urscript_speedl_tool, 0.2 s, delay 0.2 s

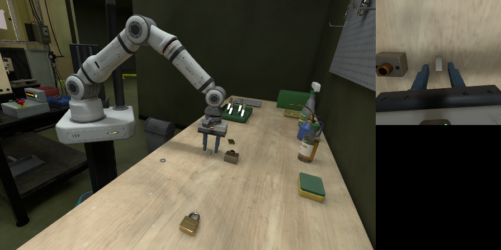R 114 384 691, 0 100 0, -94 0 35, 38. Camera 409, 2 38 93, 100 -5 0

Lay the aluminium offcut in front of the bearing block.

speedl(in_tool([-0.003, 0.002, 0.002, 0.00, 0.00, 0.00]), a=5)
rq_move(179)
